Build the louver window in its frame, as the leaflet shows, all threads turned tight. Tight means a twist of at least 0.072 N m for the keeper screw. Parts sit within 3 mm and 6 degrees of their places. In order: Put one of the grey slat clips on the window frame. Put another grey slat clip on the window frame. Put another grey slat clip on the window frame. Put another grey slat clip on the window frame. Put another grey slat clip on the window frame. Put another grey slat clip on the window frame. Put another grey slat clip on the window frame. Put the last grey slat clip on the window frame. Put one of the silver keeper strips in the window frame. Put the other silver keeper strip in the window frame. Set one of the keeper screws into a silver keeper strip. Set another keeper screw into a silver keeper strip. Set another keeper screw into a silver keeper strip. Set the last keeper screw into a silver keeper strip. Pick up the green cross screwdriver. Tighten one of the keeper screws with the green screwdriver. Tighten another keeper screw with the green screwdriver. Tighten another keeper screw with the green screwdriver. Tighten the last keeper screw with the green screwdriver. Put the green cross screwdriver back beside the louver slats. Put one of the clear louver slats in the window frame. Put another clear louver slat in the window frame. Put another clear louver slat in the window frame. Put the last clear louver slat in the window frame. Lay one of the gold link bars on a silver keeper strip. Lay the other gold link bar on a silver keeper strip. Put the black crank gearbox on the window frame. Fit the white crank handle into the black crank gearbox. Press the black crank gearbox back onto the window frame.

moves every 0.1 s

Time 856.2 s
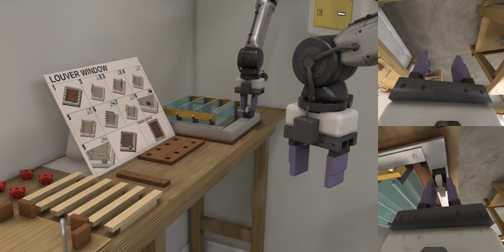C516 R550597634500600500588500453029e576481667 L546568410500600499566500425052e602485363

hold
hold
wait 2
R500501500
R499503500
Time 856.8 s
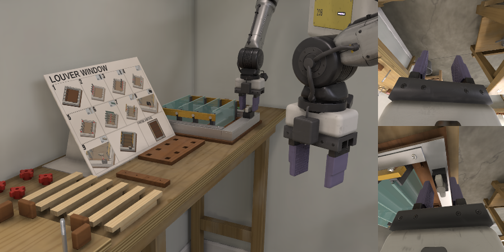C516 R550597634500600500588500453037e576481667 L546568410500600499566500425052e602485363

R500505500
R500505500
R500505500
R500505500
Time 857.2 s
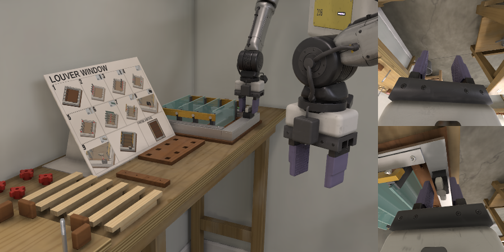C516 R550599634500600500588500453037e576483667 L546568410500600499566500425052e602486363

R500505500
R500505500
R500505500
R500505500
